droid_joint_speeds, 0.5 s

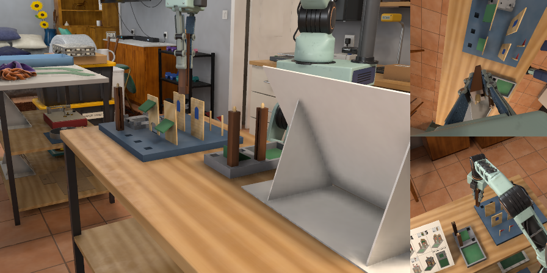R joints -13 36 -31 81 22 65 54, 601 -62 1075, 7 3 -100, -96 -25 -7, 19. Torso joints 405. Base. Camera 1335 655 1183, -72 -63 -29, -66 75 1

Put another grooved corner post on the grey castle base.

[-0.38, -0.02, -0.08, 0.28, 0.12, -0.28, 0.86, 1.00, 0.000, 0.000, 0.000, 0.000]
